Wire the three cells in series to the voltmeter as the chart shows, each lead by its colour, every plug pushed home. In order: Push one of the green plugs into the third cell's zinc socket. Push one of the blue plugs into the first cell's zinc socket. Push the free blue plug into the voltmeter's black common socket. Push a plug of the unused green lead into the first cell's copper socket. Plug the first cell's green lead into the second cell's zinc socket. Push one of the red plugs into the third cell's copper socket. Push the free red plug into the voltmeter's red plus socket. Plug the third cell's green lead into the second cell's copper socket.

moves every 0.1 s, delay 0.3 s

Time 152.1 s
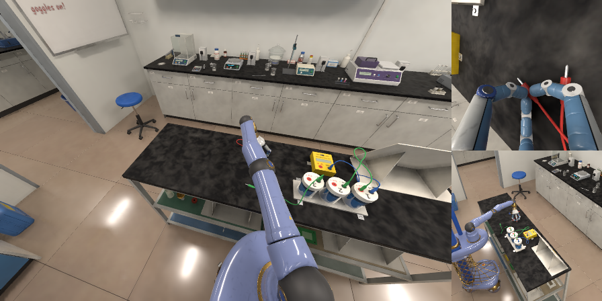C547 R556674403551582474429557541008t500493633i512507633m487507633e533617334 E515547

Rt500501498m506497496
Rt500501499i493498496m507498496
Rt500502499i492497495m508498495
Rt500502499i491497495m509498495
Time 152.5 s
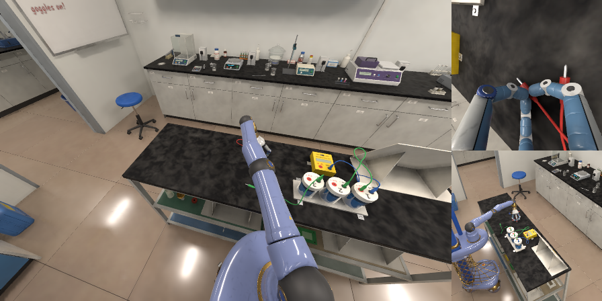C547 R556674403551582474429557541006t500494630i512505632m487505632e533617334 E515547

Ri491497494m509497494
Rt500502499i490497494m510497494
Ri489497493m511497493
Rt500502499
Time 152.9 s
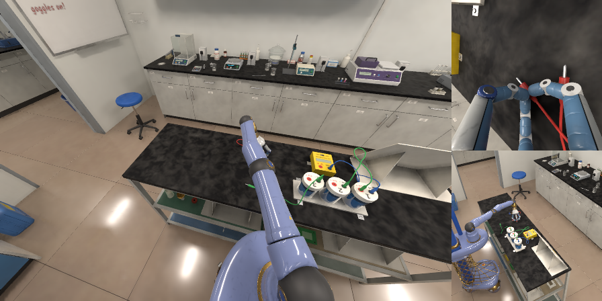C547 R556674403551582474429557541005t500496629i512505632m487504632e533617334 E515547

hold
hold
R500501499
R499502499i488497492
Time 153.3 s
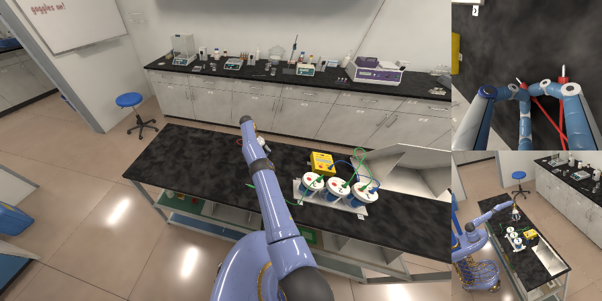C547 R556674403551582474429557541004t500497629i512504632m487504632e533617334 E515547

R499502500
R500502500t500501500m512498493
hold
hold
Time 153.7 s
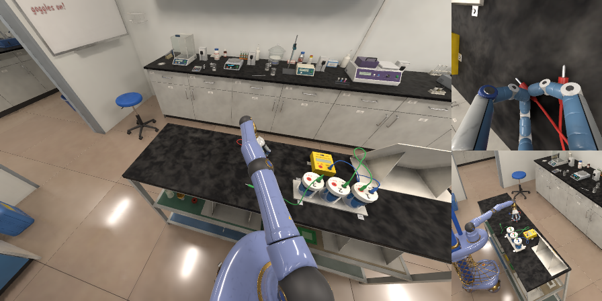C547 R556674403551582474429557541003t500497629i512504632m487504632e531616334 E515547

hold
hold
R500499499
R500496497
R500490496i488498492
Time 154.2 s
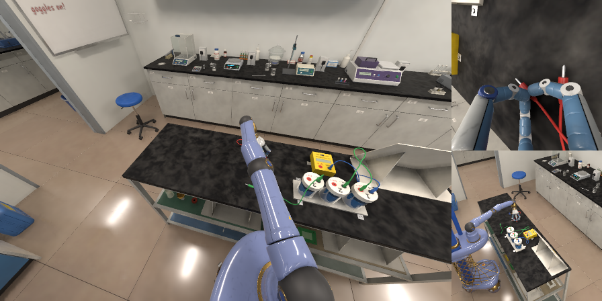C547 R556674403551582474429557541003t500497629i512504632m487504632e531616334 E515547

R500486495
R499486494m512498492
R499487493
R499491495t500500501
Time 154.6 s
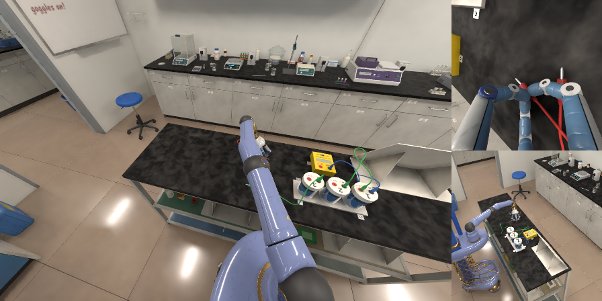C547 R556673402551582474429557541003t500497629i512504632m487504632e526611333 E515547

R500496498i487498492
hold
hold
R504501498m513498492e497501499
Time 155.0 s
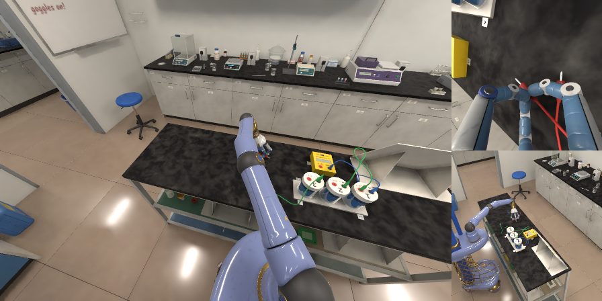C547 R556667400551582474429557541003t500497629i512504632m487504632e520604331 E515547

R510501496499499500500
R519500492499498500500
R527500489499497499500
R531501487498497499500
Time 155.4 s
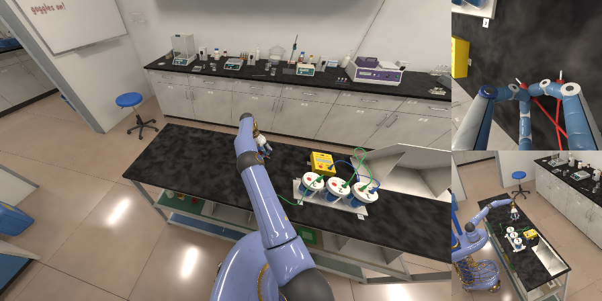C547 R557667399551582474429557541003t500497629i512504632m487504632e519604331 E515547

R530502487498497499500i487498491
R525504490499498499500e497496498
R518507492m513499492
R510510496500499499500t500499501
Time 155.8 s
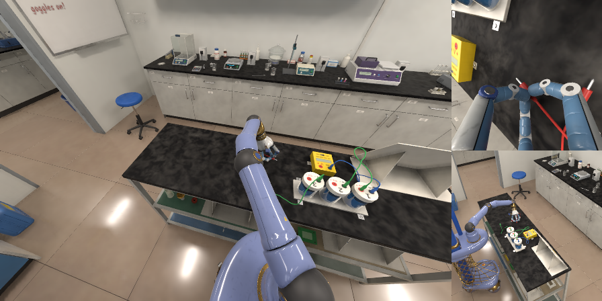C547 R567668395552581474428558537003t500497629i512504633m487504632e518599330 E515547

R503511498
R500508500
R500505500
R500503500
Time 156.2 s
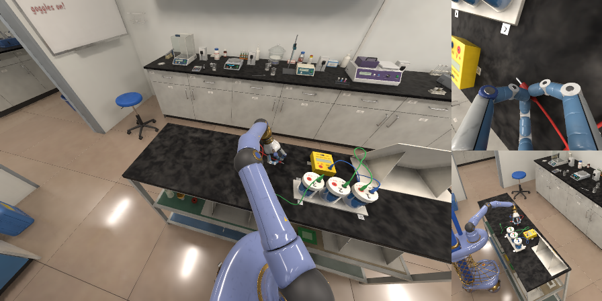C547 R575671392553581474427559535003t500497629i512505632m487504632e517598329 E515547

hold
hold
hold
Ri490498494m509498494
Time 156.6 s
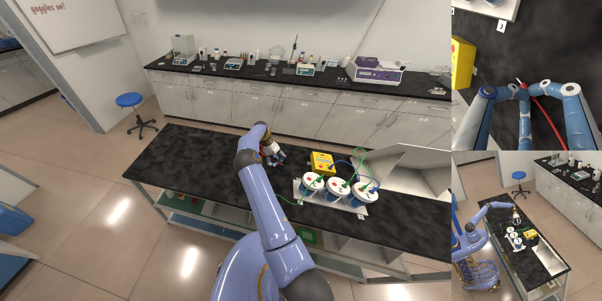C547 R575674392554580474428559535004t500496630i512505632m487504632e517600329 E515547

Ri496499498m504500498
Ri501500500m499500500
Rt500498500i501501500m499501500
Rt500497500i502501500m498501500
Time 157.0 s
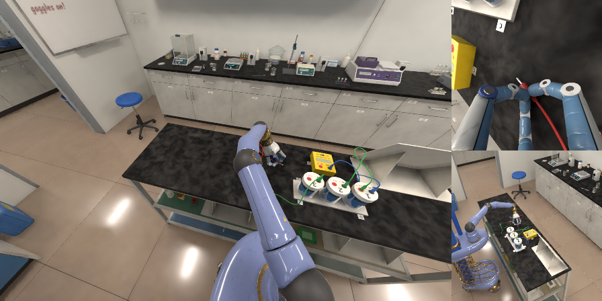C547 R575674392554580475428559535004t500496630i512505632m487504632e517600329 E515547

Rt500489501i505504500m495504500
Rt500485502i508506500m493507500
Ri505505500m495506500
Ri502503500m499503500
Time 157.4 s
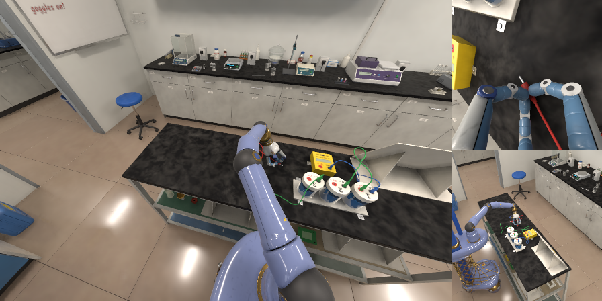C547 R575674392554580475428559535006t500495630i513505633m487504632e517600329 E515547

Rt500497501
hold
R498500501
R496500502
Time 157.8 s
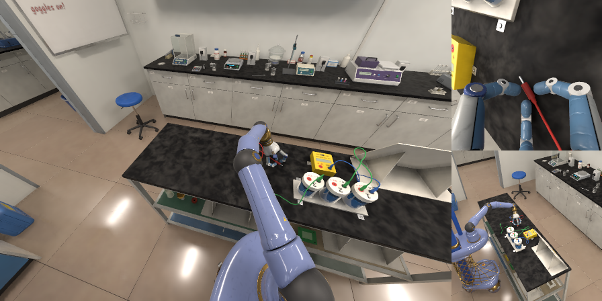C547 R575674392554580475428559535026t500480632i519510633m481510632e517600329 E515547

R496500502
R496500502
hold
hold
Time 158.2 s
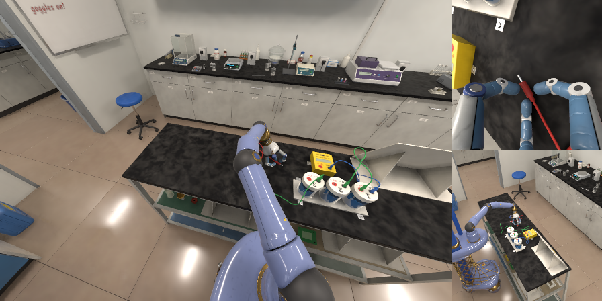C547 R574674392554580475427559535026t500479633i519511633m482510632e517600330 E515547

R500500500
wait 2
R501500500500503500500
R501500500500507500500
R502500500500512501500
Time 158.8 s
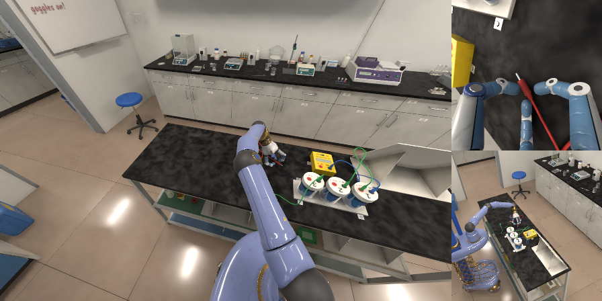C547 R573674393554580475428559535026t500479633i519511633m482510632e517601330 E515547

R503499500500516501500
R503500500500514500500
R502500500499510500500
R501500499
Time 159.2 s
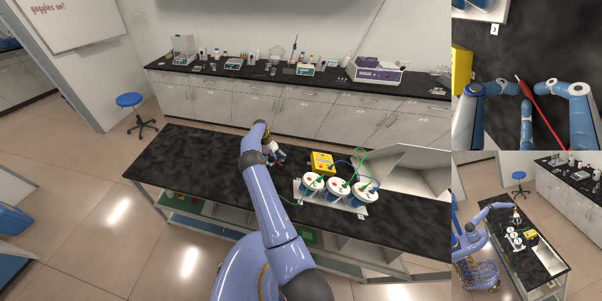C547 R574674393550581468432559544026t500479633i519511633m482510632e521603331 E515547

hold
hold
hold
R501501500t500503500i498499500m502499500
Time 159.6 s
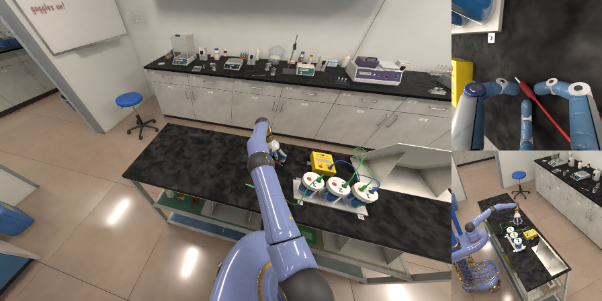C547 R575674392545580462438560551026t500479633i519511633m482510632e530608334 E515547

R502502500t500505500i496498500m504498500
R502502500t500505500i496498500
R501502500t500504500i496498500m504498500
R500503500t500504500i496498500m504498500
Rt500504500i496498500m504498500
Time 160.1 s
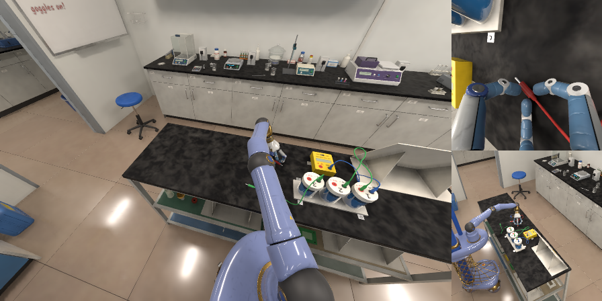C547 R575674393545580462438559551021t500482633i517509633m484509632e530608334 E515547

Rt500504500i495498500m504499500
Rt500499500i495498500m504499500
Rt500500499i499500500m500501500
Rt500503498i496498496m504498497
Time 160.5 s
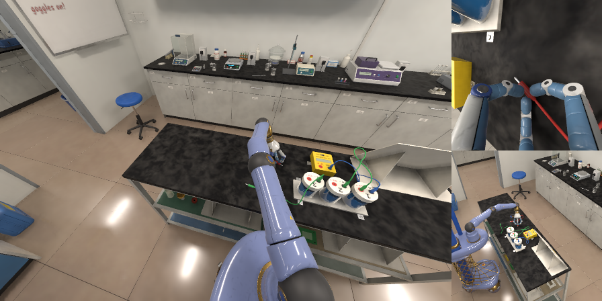C547 R575675393545581462438559551012t500487633i513507633m487506632e531609334 E515547

Ri494498495m505498496
Rt500504498m506498496
R501499500i493497495m507497495
R501496499t500503499i492497495m508497495
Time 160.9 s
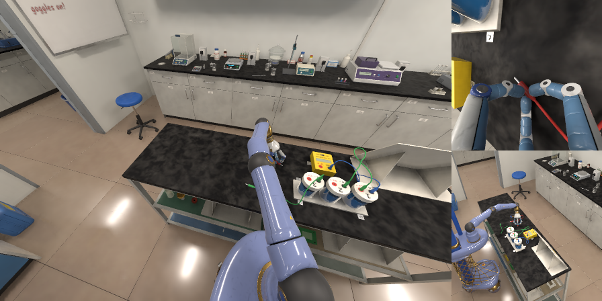C547 R575675393545581462438559551010t500487632i512506633m488505632e531609334 E515547

R500491499t500503499i491496494m509497494
R499486499i490496493
R500485500t500503499i489496492m510497493
R500486500m511497493
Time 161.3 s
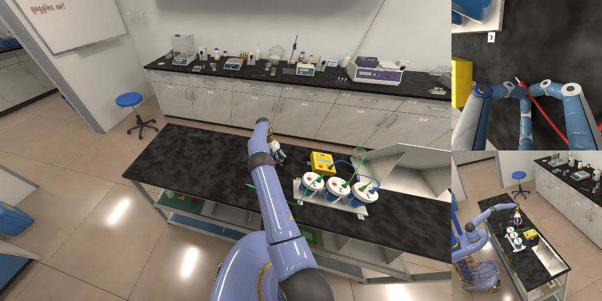C547 R575674392545580462438559551008t500490630i512505633m488505632e530608334 E515547

R500492500
R500497500
Rt500501500i488496492m511497492
Rm512497492
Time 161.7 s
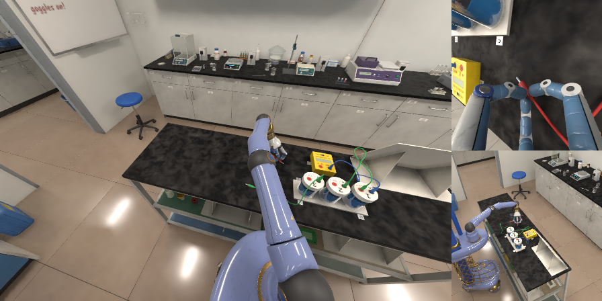C547 R575668392545580462438559551007t500491630i512505633m488505632e530605333 E515547

hold
R499495499501501500500i488497492
R497490499502501501500
R494481498504501502500m512498492
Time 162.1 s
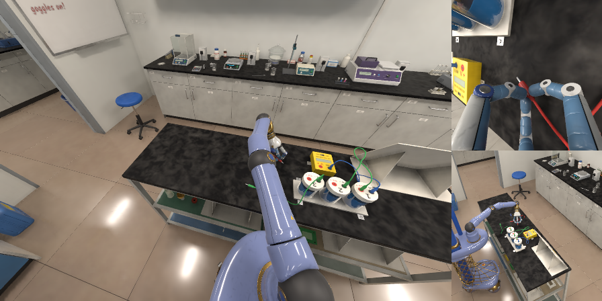C547 R575668392545580462438560551007t500491630i512505633m488505632e530605333 E515547

R492472497506501503500e482472491
R488460497508501504500
R486451497510502505500
R485444496511502506500t500500501
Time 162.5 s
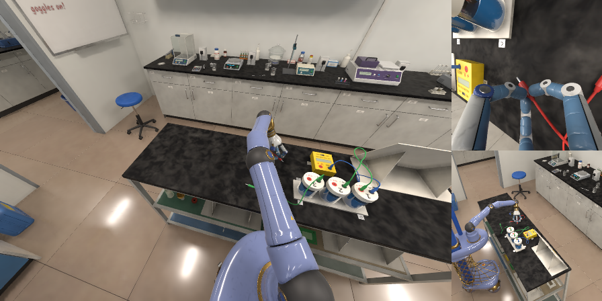C547 R573662392543583464438556555007t500491630i512505633m488505632e527600332 E515547

R485441496511503506500m513498492
R484440496511503506500m513498491e494462478
R483442497511503506500i487498492
R481443497511503506500
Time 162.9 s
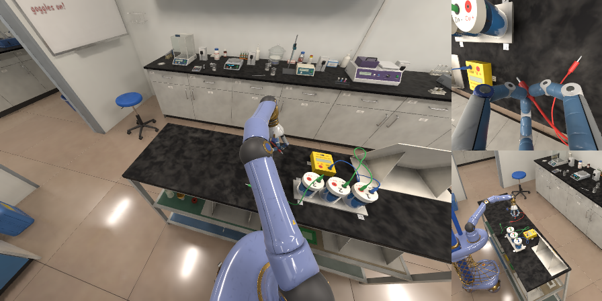C547 R568644391537590475435544563007t500491630i512505633m489505632e520582325 E515547

R481444498511503507500
R479444498511502507500
R478444497511502507500t500500501m513498491e502477480
R478446495512503507500
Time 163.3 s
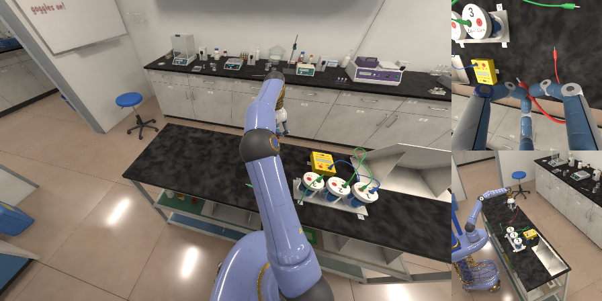C547 R559615390527596492435524572007t500491630i512505633m489505632e519566315 E515547

R481451495512503508500
R486464495512502508500
R492479495511502508500
R499498492511503508500
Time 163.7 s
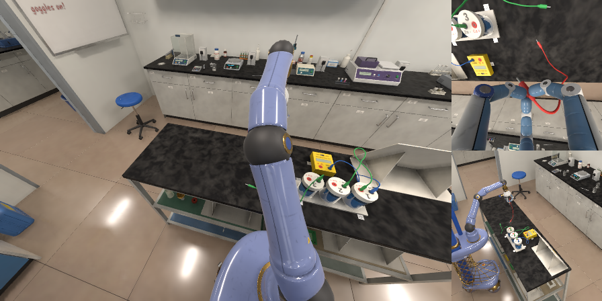C547 R550592389517598508437504577007t500491631i512505633m489506632e520555305 E515547

R508515489510503508500
R518530483510503508500t500499501e503480464
R528539479509502508500i487499492
R533541474509502508500
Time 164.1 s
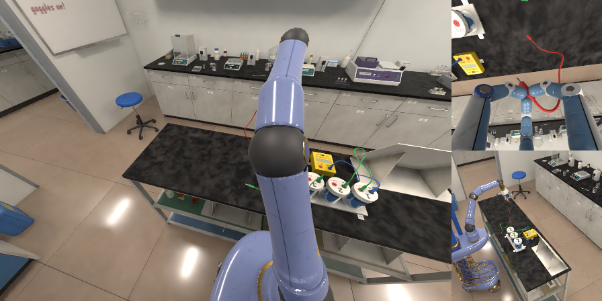C547 R548586387506597524440484579007t500491631i512505633m489506632e520546294 E515547

R536537470510503508500
R537534466510503508500
R539532464510502508500e537487468
R541530464510502508500
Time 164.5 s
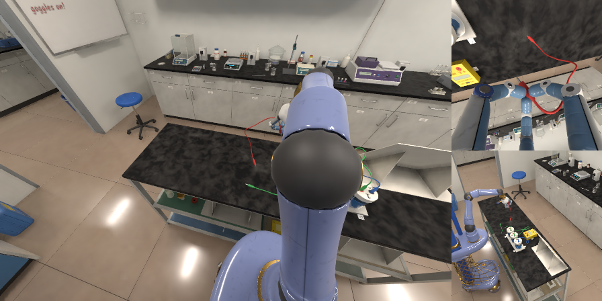C547 R559601378495593537446466577008t500490632i512506632m489506632e525538279 E515547

R542529464509503508500t500501499
R540529465509503508500
R536530467508502508500
R531528472508501507500
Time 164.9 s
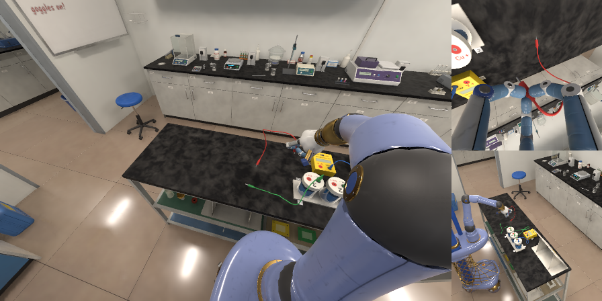C547 R576614363485584552454448572007t500490632i511506632m489506632e540532266 E515547

R526526478506501505500
R519522485504501503500e509512535
R512517490502501502500
R506512494501500501500t500505497i490494493m510495494
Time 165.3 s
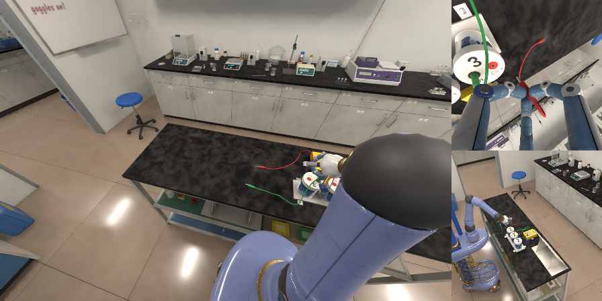C547 R590626350478575562463435566007t500490631i511506632m489506632e544534273 E515547

R502507497
R500504500
R499501500500500500500i489495493m511496493
R500500500
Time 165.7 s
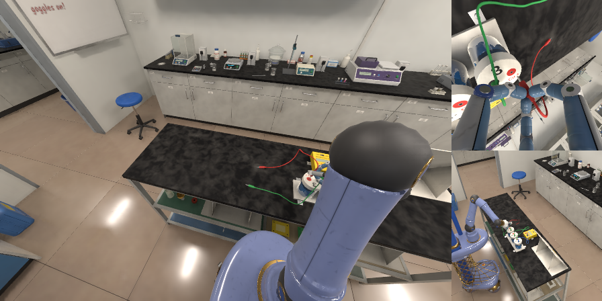C547 R595633346476573565465432564006t500492630i511506632m489505632e548538284 E515547

Rt500503499
Ri489494492
hold
hold
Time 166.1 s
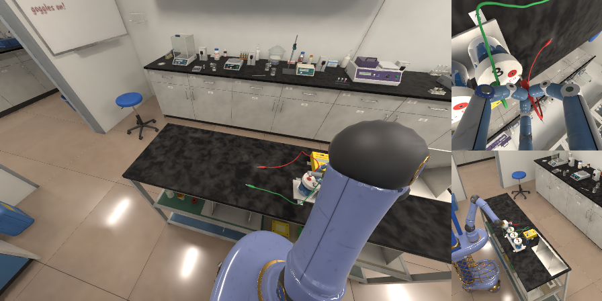C547 R595633346476572565465431564005t500493629i511506633m489503633e548538285 E515547

hold
hold
hold
hold
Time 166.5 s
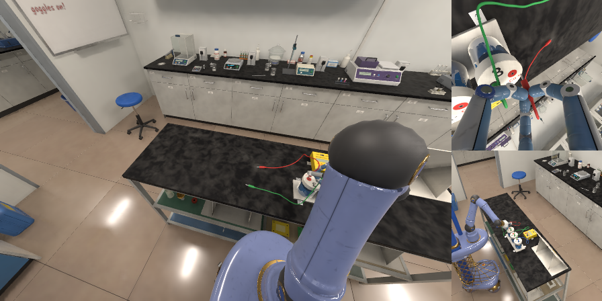C547 R595633346476573564465432564004t500493629i511506633m489503633e548539285 E515547

hold
hold
hold
hold
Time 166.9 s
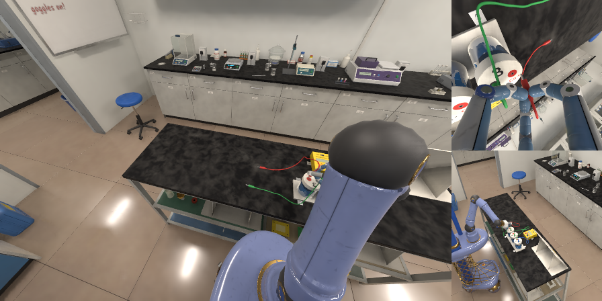C547 R595633346476573564465432564004t500493629i511506633m489503633e548539285 E515547

hold
hold
hold
hold
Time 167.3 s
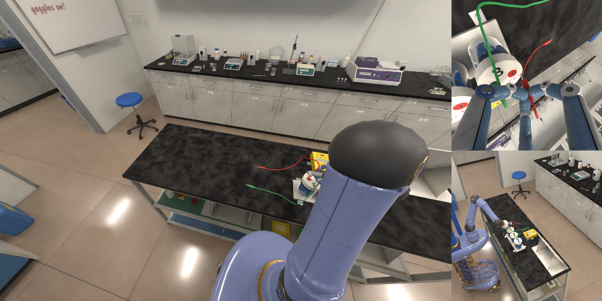C547 R595633346476573564465432564004t500493629i511506633m489503633e548539285 E515547

R501502501501500497500
R502504501502500493500
R502504501502500491500
R502504501502500491500
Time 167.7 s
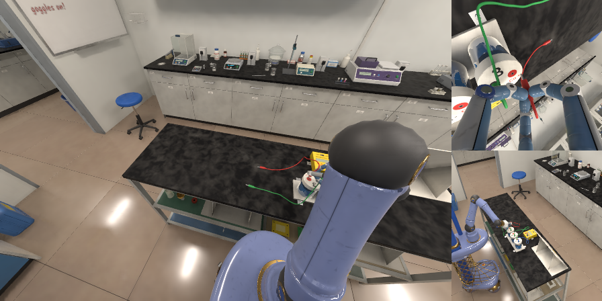C547 R595633346476573565465432564004t500493629i511506633m489503633e548539285 E515547

hold
R500501501500500498500
hold
R500500500
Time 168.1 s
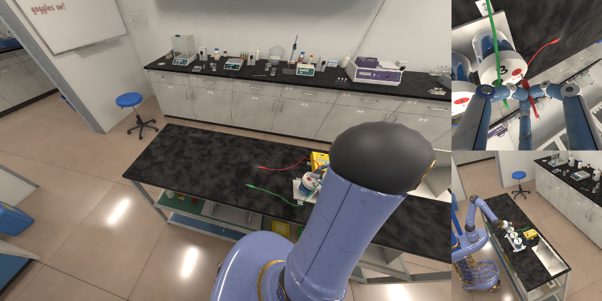C547 R596635346485573567457434562004t500493629i511506633m489503633e547538283 E515547

hold
R501500500499500499500
R500500501497500497500
R500500501495500494500
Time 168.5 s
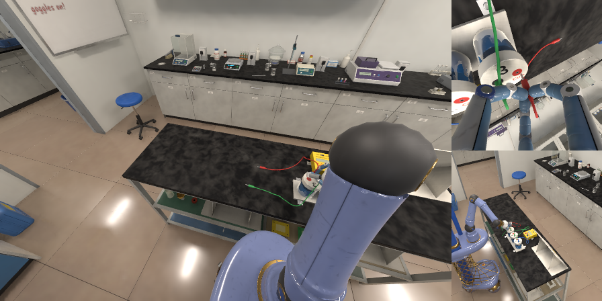C547 R596635347485573567456435562004t500493629i511506633m489503633e547537283 E515547

R499500500493500492500
R500501500494500494500
R500503501497500497500
R500505501e496502505
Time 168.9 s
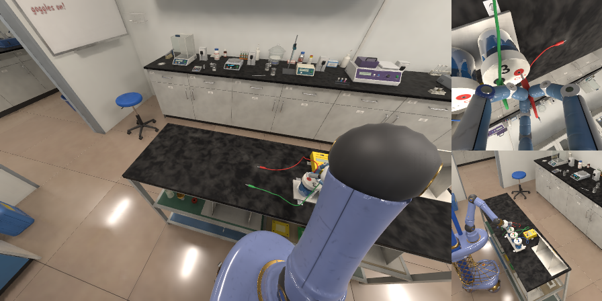C547 R596635347489576563453440564004t500493629i511506633m489503633e545536281 E515547

R500505500500500499500
R500505499
R500504499
hold
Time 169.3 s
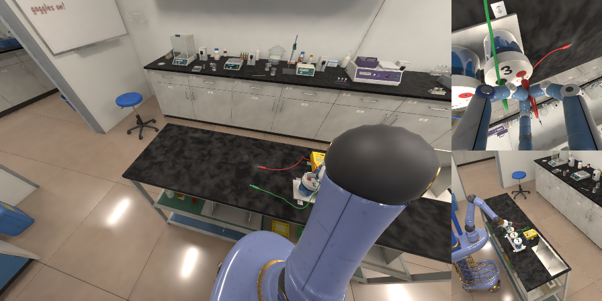C547 R596637347493580559450446568004t500493629i511506633m489503633e543536280 E515547

R500499500t500503499i489493492m512497492
hold
hold
R500500500
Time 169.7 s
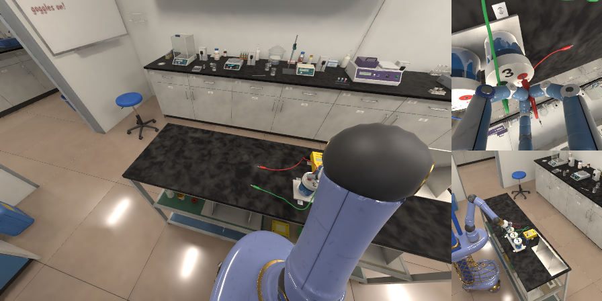C547 R596638347494580559450446568004t500494629i511506633m489503633e543536281 E515547

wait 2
R500500502494500500500
R500501503488500499500t500506496i485491488m516494488
R500501502485500498500t500507495i483490486m518494486
R500502501485500498500t500507495
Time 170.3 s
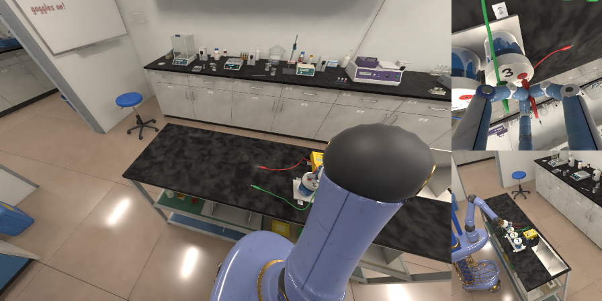C547 R596637347494580559450446568004t500494629i510506633m489503633e543536280 E515547

R500503501485500498500
R499503501485500498500
R499503502485500498500t500506497m516497490
R500504502486500499500e485517527
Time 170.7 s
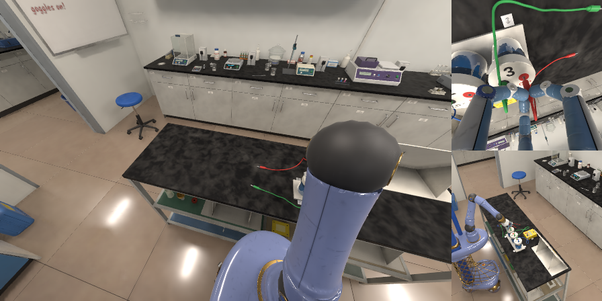C547 R596638347495589545449459575004t500494629i510507633m488502633e538538285 E515547

R500505502491500499500
R500507502496500500500
R500509501
R501510502m516498491
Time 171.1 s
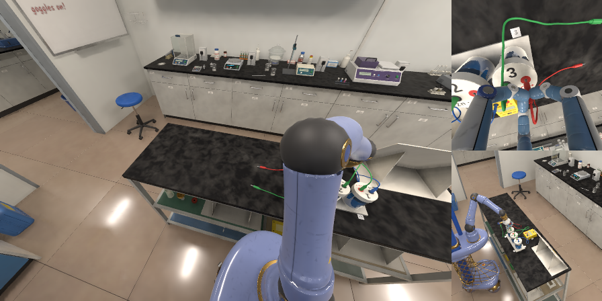C547 R596639347498597523448479583000t500496628i508508632m490499629e532544294 E515547

R501510503
R502510503
hold
R502508504
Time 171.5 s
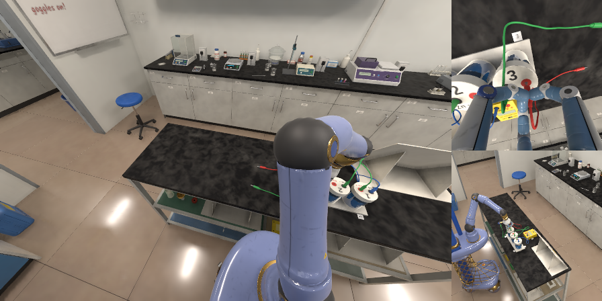C547 R596641347498598520448481584000t500496628i506508631m490498629e531545297 E515547

hold
hold
R501502503m515497491
R500498502t500501499i492492492m510500494
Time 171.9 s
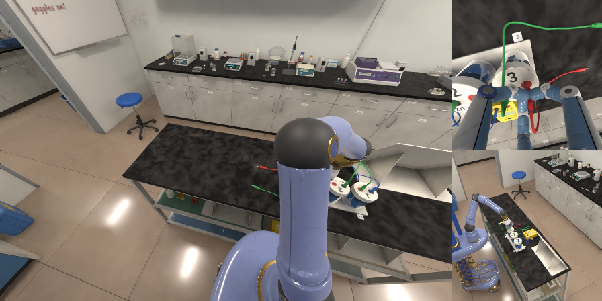C547 R596642347498598521448481583000t500496628i507508631m490498629e532545297 E515547

R500498503t500491503i502498498m500506500
R501498504t500485503i510503500m492511502
R501497505t500485504i511504501m491512503
R500497504t500490502i510505501m492511503
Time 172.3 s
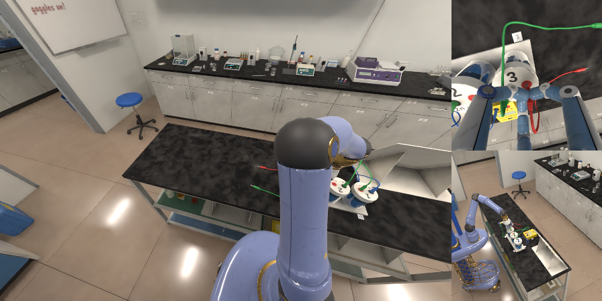C547 R595641347498598520448482584001t500495629i507507632m490497630e531545296 E515547

R499496503t500494501i505503501m496506501
R500494502i501501500m499503500
R500495502m500501500
R500496501i499499500
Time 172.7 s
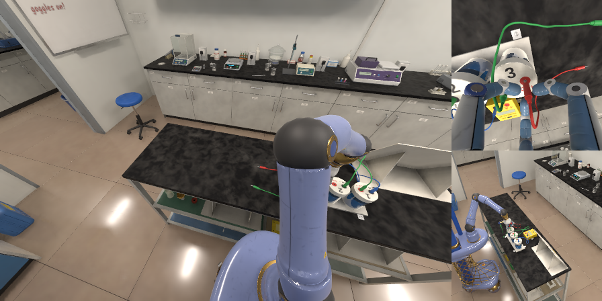C547 R595640348498598520448482584024t500480632i518510632m483508632e531545296 E515547

hold
Rt500501500
hold
hold
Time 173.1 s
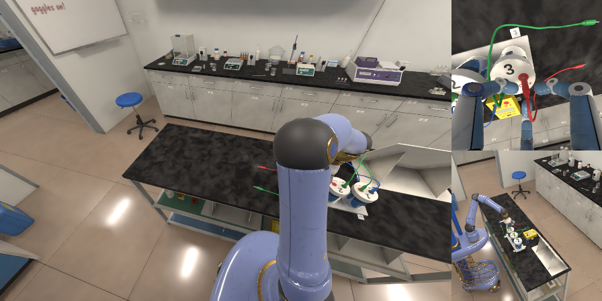C547 R595638349498598520448482584028t500477633i519511633m481511633e531545296 E515547

R500500498t500505500i496498500m504497500
R499500497
Rt500505500i495498500m504497500
Rt500504500i495497500m505498500
Rt500504500i496497500m505498500
